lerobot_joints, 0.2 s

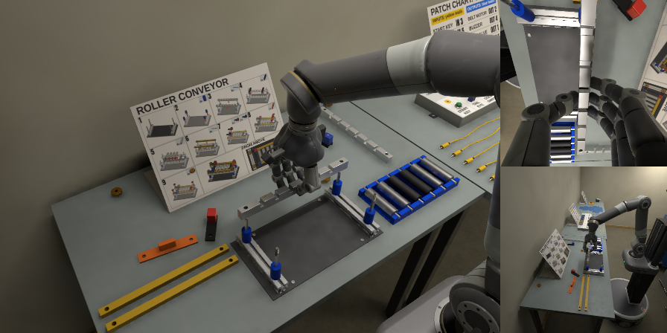R joints -2 8 9 113 -22 67 -6, 516 78 950, 5 -3 -100, 100 2 5, 11, tips 0 -19 175, 30 16 178, 0 16 178, -30 17 177. Torso joints 630. Base. Camera -20 523 1635, 64 -38 -67, -52 -85 -1
{"j1.pos": -2.3, "j2.pos": 7.8, "j3.pos": 9.4, "j4.pos": 113.0, "j5.pos": -22.3, "j6.pos": 66.5, "j7.pos": -5.6, "grip.pos": 8, "thumb_x.pos": 0.0, "thumb_y.pos": -18.5, "thumb_z.pos": 175.1, "index_x.pos": 30.3, "index_y.pos": 16.1, "index_z.pos": 177.7, "middle_x.pos": 0.0, "middle_y.pos": 16.2, "middle_z.pos": 177.9, "ring_x.pos": -30.3, "ring_y.pos": 16.5, "ring_z.pos": 177.5, "t1.pos": 629.8, "forward.pos": 0.0, "left.pos": 0.0, "turn_left.pos": 0.0}

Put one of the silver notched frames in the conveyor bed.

{"j1.pos": -2.3, "j2.pos": 8.0, "j3.pos": 9.4, "j4.pos": 113.5, "j5.pos": -22.1, "j6.pos": 65.7, "j7.pos": -5.2, "grip.pos": 0, "thumb_x.pos": 0.0, "thumb_y.pos": 8.6, "thumb_z.pos": 162.0, "index_x.pos": 30.3, "index_y.pos": 0.4, "index_z.pos": 171.6, "middle_x.pos": 0.0, "middle_y.pos": -0.7, "middle_z.pos": 170.9, "ring_x.pos": -30.3, "ring_y.pos": 1.5, "ring_z.pos": 171.4, "t1.pos": 629.9, "forward.pos": 0.0, "left.pos": 0.0, "turn_left.pos": 0.0}
